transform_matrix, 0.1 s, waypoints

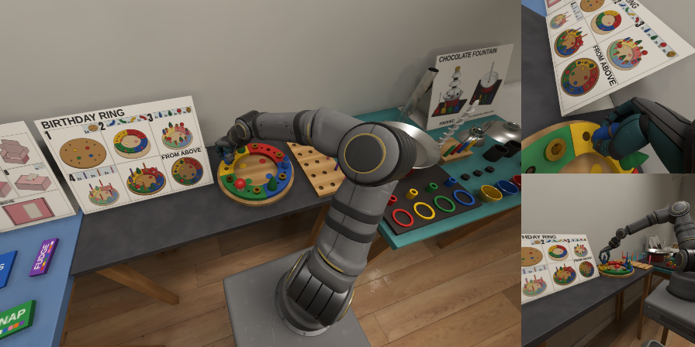R 517 84 88, 0 0 -100, 85 52 0, 19, tips 13 23 104, 18 54 105, 3 55 105. Base. Camera 12 134 617, 60 -20 -78, -32 -95 0
matrix: -0.520 0.854 0.005 0.517 0.854 0.520 -0.004 0.084 -0.006 0.002 -1.000 0.088; gripper: 0.019; thumb: 0.013 0.023 0.104; index: 0.018 0.054 0.105; middle: 0.003 0.055 0.105
base: 0.000 0.000 0.000

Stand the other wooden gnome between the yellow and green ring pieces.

matrix: -0.539 0.842 0.009 0.517 0.842 0.539 0.003 0.094 -0.003 0.009 -1.000 0.075; gripper: 0.004; thumb: 0.014 0.035 0.101; index: 0.017 0.047 0.103; middle: 0.004 0.052 0.104
base: 0.000 -0.001 0.000
